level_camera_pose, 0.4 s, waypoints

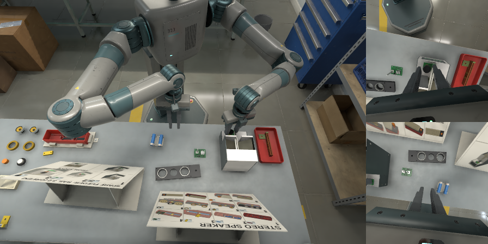R -40 743 425, 0 99 -17, -100 0 3, 24. L 228 809 430, 0 100 1, 96 0 29, 39. Base. Camera 919, 0 86 51, 100 0 0
R490686356500599483400500503024 L557702358500600501596500529039 B500500500

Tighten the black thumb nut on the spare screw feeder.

R490686356500599483400500503023 L557703358500600501595500531031
